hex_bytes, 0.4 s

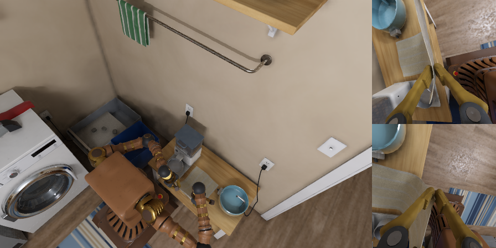R 143 1342 326, 8 98 -18, -65 -9 -76, 1. L 14 1344 439, 39 92 -12, -64 17 -75, 2. Camera 1998, 4 82 57, 100 -5 0

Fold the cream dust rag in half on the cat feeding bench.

7EC6527DF94980282DFFF7E266583D95D83F881FFF
